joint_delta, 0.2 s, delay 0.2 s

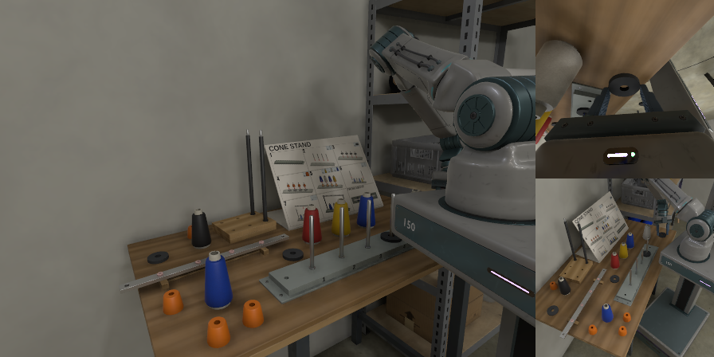R joints 89 62 -46 113 50 60 -37, -140 -298 63, 28 33 -90, -76 66 0, 55. Torso joints 613. Base. Camera 534 410 392, -18 -96 -23, -98 20 -5

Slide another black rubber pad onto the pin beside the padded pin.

R461458483534472507505490 B500500500
